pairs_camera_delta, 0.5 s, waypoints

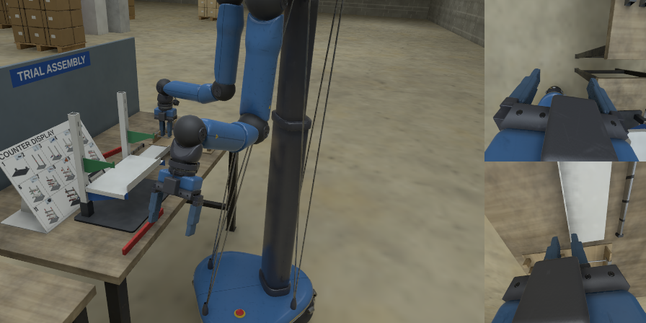R -360 -132 1835, -5 91 42, -97 -14 20, 24. L -167 147 918, -21 97 12, -90 -24 35, 94. Base. Camera 1537, 4 -90 -42

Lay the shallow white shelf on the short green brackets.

R: position x=-15 y=+43 z=-24 rotation rx=+0.2 ry=+0.3 rz=-0.4 grip=+3 | L: position x=+0 y=+0 z=+0 | base forward=+0 left=+0 turn_left=+0.0
